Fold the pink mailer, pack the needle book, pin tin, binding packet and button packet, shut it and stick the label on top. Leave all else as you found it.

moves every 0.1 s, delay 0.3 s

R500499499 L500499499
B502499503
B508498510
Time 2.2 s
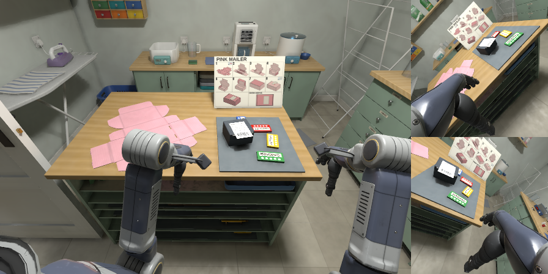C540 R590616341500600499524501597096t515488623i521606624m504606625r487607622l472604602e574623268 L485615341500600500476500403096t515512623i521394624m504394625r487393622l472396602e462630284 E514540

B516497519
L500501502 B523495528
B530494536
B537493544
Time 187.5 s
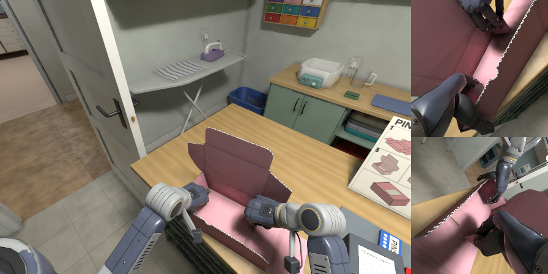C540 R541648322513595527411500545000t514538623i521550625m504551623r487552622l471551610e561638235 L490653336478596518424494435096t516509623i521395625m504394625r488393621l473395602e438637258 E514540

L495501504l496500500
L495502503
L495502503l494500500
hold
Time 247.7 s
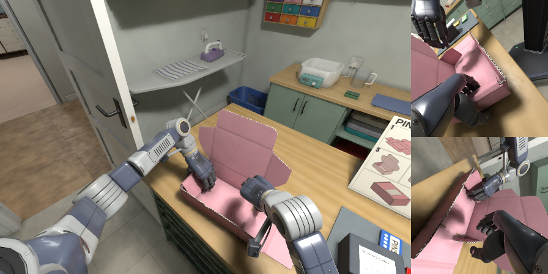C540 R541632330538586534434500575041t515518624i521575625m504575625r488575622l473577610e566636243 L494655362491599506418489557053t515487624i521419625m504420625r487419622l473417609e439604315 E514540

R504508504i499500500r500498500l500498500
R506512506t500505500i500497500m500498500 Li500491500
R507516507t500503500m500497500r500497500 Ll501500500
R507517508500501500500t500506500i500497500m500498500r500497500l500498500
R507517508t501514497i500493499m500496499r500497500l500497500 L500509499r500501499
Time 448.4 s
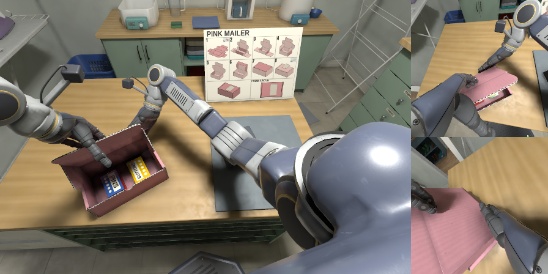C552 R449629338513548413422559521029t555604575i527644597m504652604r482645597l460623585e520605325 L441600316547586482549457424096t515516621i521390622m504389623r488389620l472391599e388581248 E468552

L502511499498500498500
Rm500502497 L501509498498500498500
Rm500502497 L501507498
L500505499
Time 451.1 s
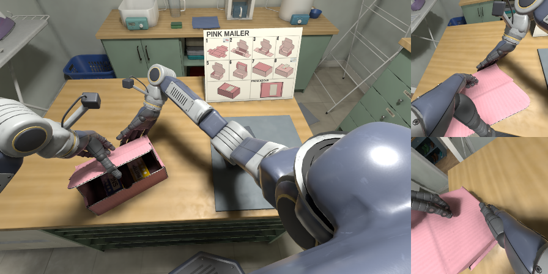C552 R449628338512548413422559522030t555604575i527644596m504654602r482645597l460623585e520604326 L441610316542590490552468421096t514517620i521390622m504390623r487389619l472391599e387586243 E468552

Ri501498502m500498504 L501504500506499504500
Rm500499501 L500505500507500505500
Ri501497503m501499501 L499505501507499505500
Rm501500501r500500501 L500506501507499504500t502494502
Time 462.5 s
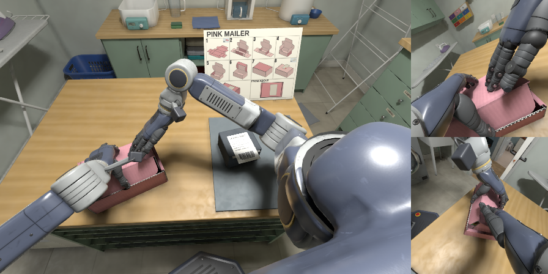C552 R472622331521597485404518479028t555604575i526642599m504652603r482645597l460624584e553601330 L437630322506598518548513413096t515516621i521390622m504390623r488390620l472396602e389595236 E468552

Ri502500498m502500501 Lt500496501r500501500
Ri502501497 Li500501500
Ri502501496m501500500 L500497500
Ri502502495m501500499 L500493499t500496501i500501500
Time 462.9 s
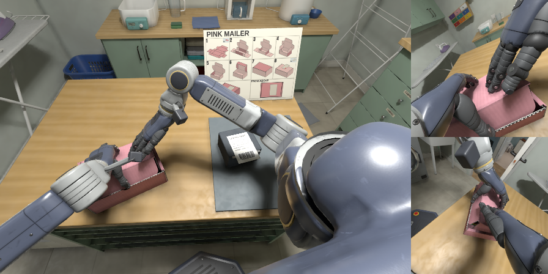C552 R472622331520597485404517479029t555604575i526642599m505653603r482645597l460624584e553601329 L437630322506598518548513413096t515516621i521391622m504390623r488389620l472396602e389595236 E468552

Ri502502495 L500488498t500502500i500498500m500499500r500499500l500497499
R501501499i501503495m501499501 L501483497i500498500l500496497
R500499499500500500500i499500501 L501502499t500504499
Ri499500502m500498503 Lt500501499l500496497
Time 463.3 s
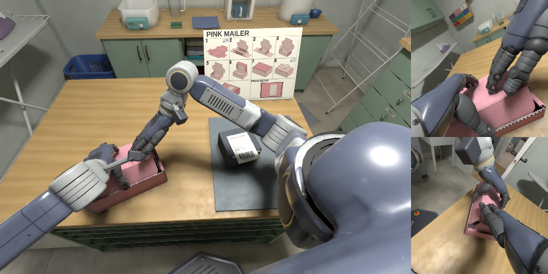C552 R472622330521597485404518478031t555604575i528645593m505654600r482645597l460624584e553601329 L437627322506598518548513413096t515514622i521390622m504390623r488390620l472394601e388594236 E468552

Rm500498503 Ll499496498
Ri499498503m500498502
Rm500499501
R501500499m500498502 L500498499
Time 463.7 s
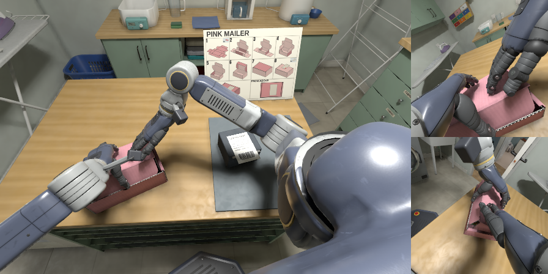C552 R472622330521597485404517478031t555604575i528645594m505654602r482645597l460624584e553601329 L437629322506598518548513413096t515516621i521390622m504389623r488389620l472393601e389595236 E468552

R501500499501499499500m500498502 L501490497
R501501498 L501482495500501500500l500501500e496490504
R501502498501499499500 L500479495e495488504
R501502498501499500500 L498479495e496490502
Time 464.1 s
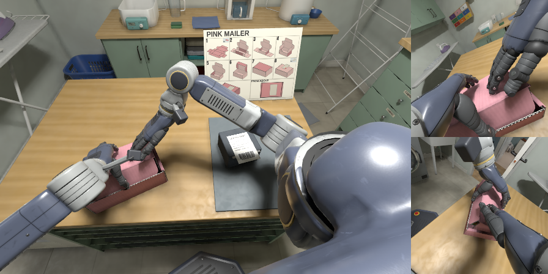C552 R472622331521597486404517478030t555604575i527644596m504654602r482645597l460624584e553601329 L437627321506598518548513413096t515516620i521390622m504389623r488389620l472391599e388594237 E468552

R501503498502499500500i500499501 L495481494e495491498
R502504498503499500500 L491483493
R502506497504498501500 L488484491
R503508497505498502500i501499502m501497503 L486486490
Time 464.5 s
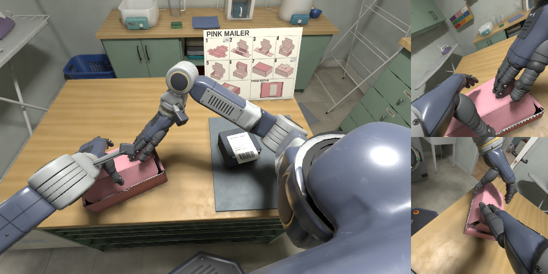C552 R472623330520597487404517478030t555604575i526644596m504654601r482645597l460624584e554602329 L436618319506598518547513413096t515516620i521390622m504389623r488389620l472392599e386589237 E468552

R503508497505498502500i501498503 L486487490
R502508498506497502500 L485488491
R502509498506497502500m501497504 L484490490e494494483
R502509499506498502500m501497504 L483492490e494494481
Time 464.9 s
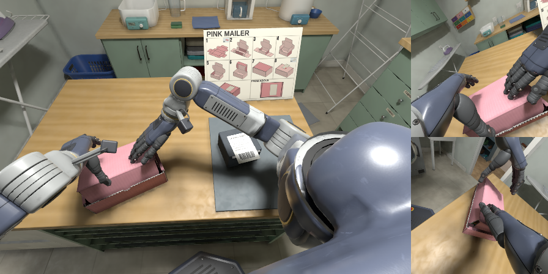C552 R472625330516599494404514477030t555604575i527644596m504654601r482645597l460624584e556604326 L430611316506598518547513413096t515516620i521390622m504389623r488389620l472392599e383587231 E468552

R502509499506498502500 L482495490e495497479
R502509499506497502500m500497503 L481497490
R502508499506497502500 L481497490
R501508499506498502500 L482497490
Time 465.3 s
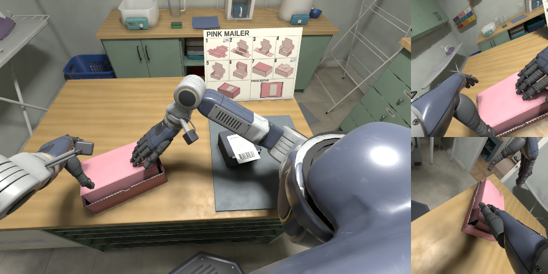C552 R473629330511599503404512475029t555604575i527643597m505653602r482645597l460624584e559607323 L422608312506598518547513413096t515516620i521390622m504389623r488389620l472392599e381585223 E468552

R502508499506498502500i499499501 L482497490
R502507500505498501500m500498502 L483497490
R501506500504498501500 L487498492
R501505500503499501500 L491498495e500496490
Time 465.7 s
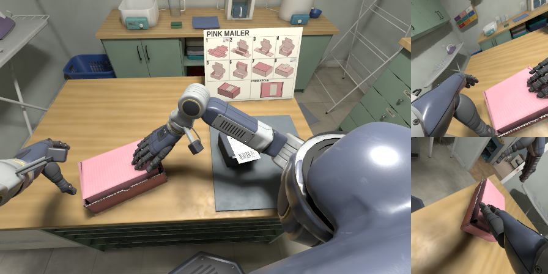C552 R473632331507599512404510473029t555604575i527643597m504653602r482645597l460624584e562610319 L414607308506598518547513413096t515516620i521390622m504389623r488389620l472392599e380586213 E468552

Ri501500500m501498503 L496499497
hold
R501501500501500499500m501498503
Rm501498502
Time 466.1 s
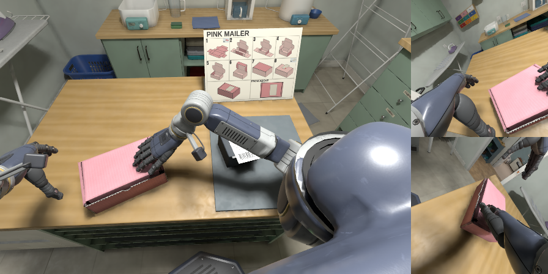C552 R473634331504599516405509471029t555604575i527643597m504653602r482645597l460624584e563612316 L409607305506598518547513413096t515516620i521390622m504389623r488389620l472392599e380585208 E468552

Rm501499502
Ri500500499
R501501499
R501503499m500499501
Rm500498502
